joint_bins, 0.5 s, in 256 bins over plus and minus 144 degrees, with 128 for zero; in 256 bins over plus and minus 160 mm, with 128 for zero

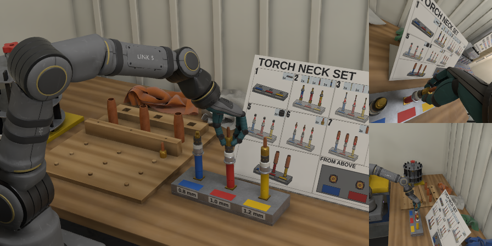R joints -93 -13 -115 106 -40 42 49, 451 -241 151, -2 3 -100, 63 -78 -4, 9, tips 11 28 105, 19 51 106, 4 49 104. Torso joints 470. Base. Camera -610 -789 792, 76 47 -45, 51 -86 -5

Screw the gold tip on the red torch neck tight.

104 106 118 100 121 172 174 0 128 128 128 128 128 128 128 128 128 128 128 128 128
